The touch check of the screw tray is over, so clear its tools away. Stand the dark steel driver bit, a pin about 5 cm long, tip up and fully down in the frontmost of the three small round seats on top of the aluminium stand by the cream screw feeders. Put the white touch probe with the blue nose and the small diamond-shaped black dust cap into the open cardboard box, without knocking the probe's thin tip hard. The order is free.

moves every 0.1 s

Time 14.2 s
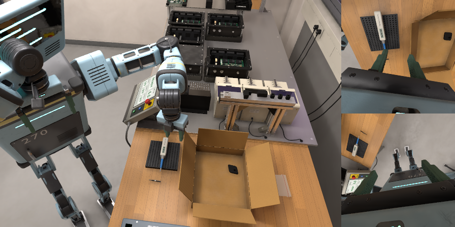C547 R415637372500600500421500439110e365618325 L502705410507600498592492462050e498651489

L473537524492487507505
L482542523492487507500
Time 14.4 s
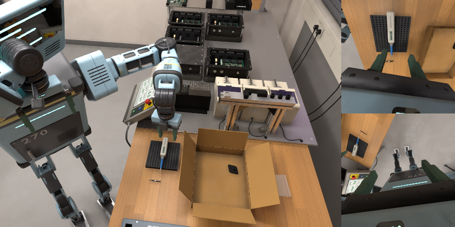C547 R415637372500600500421500439110e365618325 L496713416503600492596495472055e495658497

L489541520492488506497
L495533515494491505500
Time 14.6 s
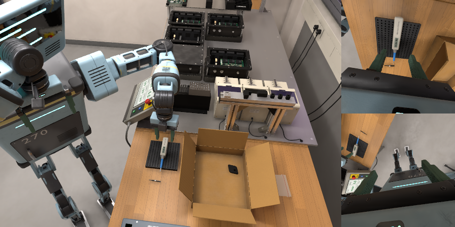C547 R415637373500600500421500439110e365618325 L494722420499599486598498481052e490664505

L498522510497494503500
L500510505499497501500
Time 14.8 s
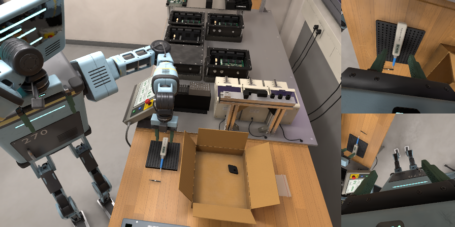C547 R415637373500600500421500439110e365618325 L493728423498599483599500486052e487668508

L500503501
hold
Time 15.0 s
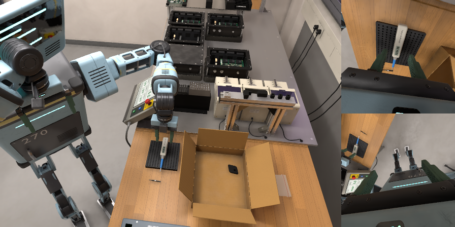C547 R415637372500600500421500439110e365618325 L493728423497599483599500487052e487668509

hold
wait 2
L500513502500500500495
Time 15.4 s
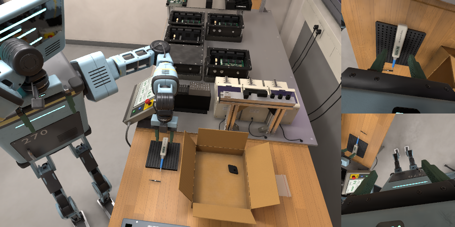C547 R415637372500600500421500439110e365618325 L493728423497599483599500487052e487668509

L499525503500499500492
L499528503
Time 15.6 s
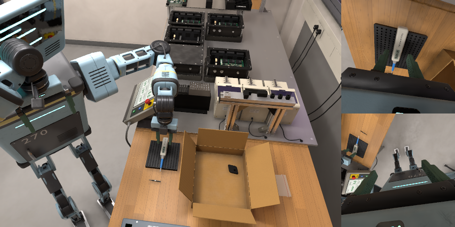C547 R415637372500600500421500439110e365618325 L493734424498599483599500487044e487668509

L500525501
L500519500
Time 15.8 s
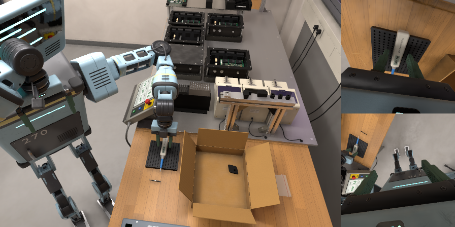C547 R415637373500600500421500439110e365618325 L493740424497599483599500488044e488668508

L499513500
L499507500
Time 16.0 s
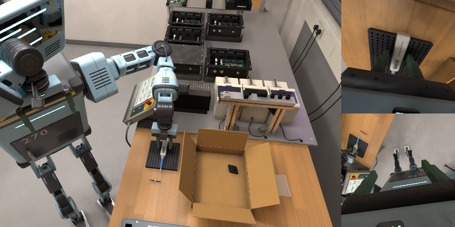C547 R415637372500600500421500439110e365618325 L493743424498599483599500488044e488668507

hold
hold
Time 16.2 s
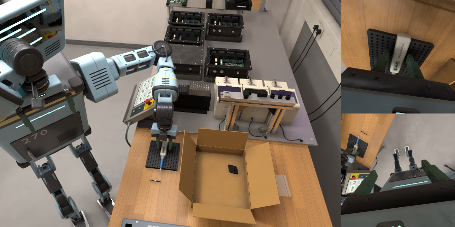C547 R415637373500600500421500439110e365618325 L493743424498599483599500488044e488668507

L500499500499500500460
L500499500499500500460
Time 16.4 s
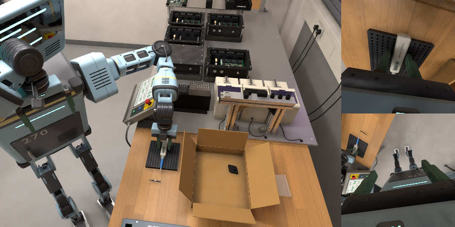C547 R415637372500600500421500439110e365618325 L493743424498598482599500488030e488668507

L500500500500500500463
hold
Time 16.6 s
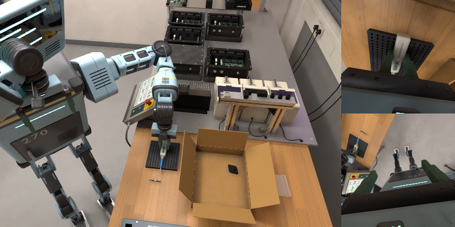C547 R415637373500600500421500439110e365618325 L493743424498598483599500488025e488668508

L500498500
L500486500
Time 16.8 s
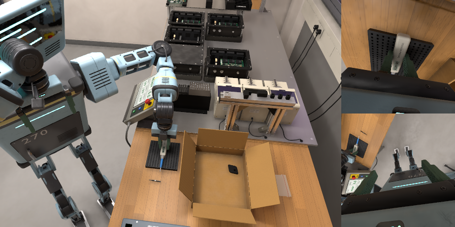C547 R415637372500600500421500439110e365618325 L493742424497598483599500488025e488668508

L500472499
L500466500
